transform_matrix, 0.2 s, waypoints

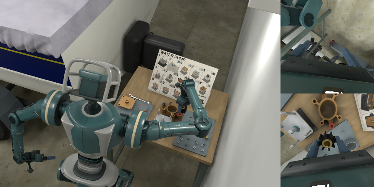R 456 -403 939, 1 0 -100, 88 -48 1, 54. L 82 390 557, 61 -46 -64, 18 87 -46, 110. Base. Camera -761 -391 2283, 67 15 -72, 27 -96 6
right matrix: 0.480 0.877 0.008 0.456 0.877 -0.480 -0.003 -0.403 0.001 0.008 -1.000 0.939; gripper: 0.054
left matrix: -0.772 0.175 0.611 0.082 -0.166 0.872 -0.460 0.390 -0.614 -0.456 -0.644 0.557; gripper: 0.110
base: 0.000 0.000 0.000

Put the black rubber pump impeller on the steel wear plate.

right matrix: 0.480 0.877 0.001 0.426 0.877 -0.480 0.002 -0.365 0.002 -0.001 -1.000 0.959; gripper: 0.048
